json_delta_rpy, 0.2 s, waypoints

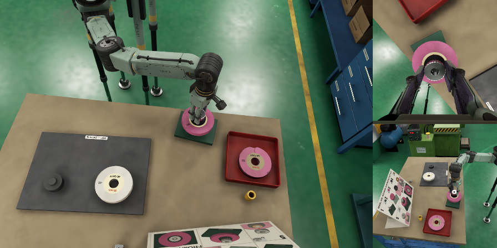R 581 532 126, 0 0 -100, 90 -45 0, 45. Camera 1104 543 951, -49 -5 -87, -22 97 7

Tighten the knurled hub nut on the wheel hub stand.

{"arm": {"position": {"x": 0.3, "y": -0.7, "z": -0.5}, "rotation": {"roll": 0.0, "pitch": 0.0, "yaw": 0.3}, "grip": 0.29}}
